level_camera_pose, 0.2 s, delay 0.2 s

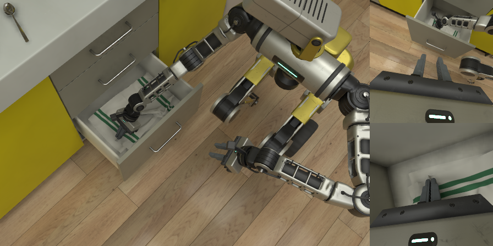R -187 1585 609, -40 83 -39, -69 1 73, 2. L 182 1204 417, -61 70 37, 52 0 86, 28. Camera 1765, 6 92 39, 100 -6 0
R453896402460583461431501573002 L546801354439570537552500586028

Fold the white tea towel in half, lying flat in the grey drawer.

R452896402457582461434500575002
